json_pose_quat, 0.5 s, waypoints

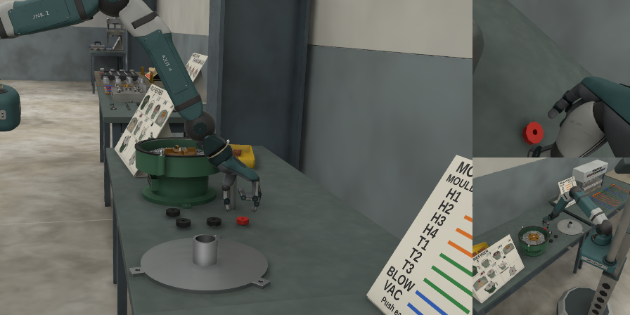R 647 -231 49, -1 0 -100, 92 -38 -1, 31, tips 15 15 124, 15 79 125, 6 43 74. Base. Camera 7 -1385 482, 46 86 -23, 89 -46 4
{"arm": {"position": [0.647, -0.231, 0.049], "rotation": [0.002, -0.832, -0.555, 0.003], "gripper": 0.031, "thumb": [0.015, 0.015, 0.124], "index": [0.015, 0.079, 0.125], "middle": [0.006, 0.043, 0.074]}, "base": [0.000, 0.000, 0.000]}

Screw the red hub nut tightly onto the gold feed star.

{"arm": {"position": [0.649, -0.232, 0.032], "rotation": [0.002, -0.832, -0.555, 0.002], "gripper": 0.033, "index": [0.015, 0.080, 0.125]}}
